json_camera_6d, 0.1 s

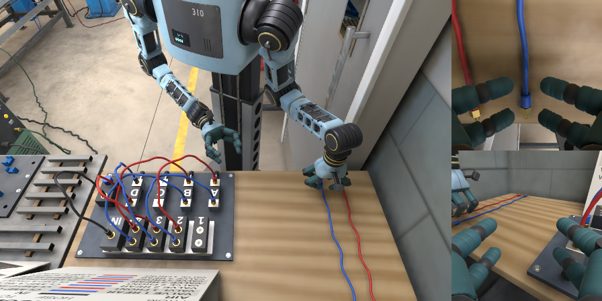R 8 4 848, 51 66 -55, -86 42 -29, 61, tips 19 -38 131, 19 39 131, -19 38 131, -19 -38 131. L 307 110 824, 5 64 77, -100 1 6, 22, tips 19 19 109, 19 -19 109, -19 -20 109, -19 19 109. Base. Camera 1591, -6 -64 -77
{"right": {"position": [0.008, 0.004, 0.848], "rotation": [-0.037, -0.624, -0.781, -0.861, 0.417, -0.292], "gripper": 0.061, "thumb": [0.019, -0.038, 0.131], "index": [0.019, 0.039, 0.131], "middle": [-0.019, 0.038, 0.131], "ring": [-0.019, -0.038, 0.131]}, "left": {"position": [0.307, 0.110, 0.824], "rotation": [-0.033, 0.770, -0.637, -0.998, 0.008, 0.062], "gripper": 0.022, "thumb": [0.019, 0.019, 0.109], "index": [0.019, -0.019, 0.109], "middle": [-0.019, -0.020, 0.109], "ring": [-0.019, 0.019, 0.109]}, "base": [0.000, 0.000, 0.000]}

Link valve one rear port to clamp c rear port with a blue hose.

{"right": {"position": [0.008, 0.004, 0.848], "rotation": [-0.037, -0.624, -0.781, -0.861, 0.416, -0.292], "gripper": 0.061, "thumb": [0.019, -0.039, 0.131], "index": [0.019, 0.039, 0.131], "middle": [-0.019, 0.038, 0.131], "ring": [-0.019, -0.038, 0.131]}, "left": {"position": [0.309, 0.119, 0.839], "rotation": [-0.027, 0.769, -0.639, -0.998, 0.013, 0.058], "gripper": 0.022, "thumb": [0.019, 0.019, 0.109], "index": [0.019, -0.019, 0.109], "middle": [-0.019, -0.020, 0.109], "ring": [-0.019, 0.019, 0.109]}, "base": [0.000, 0.000, 0.000]}
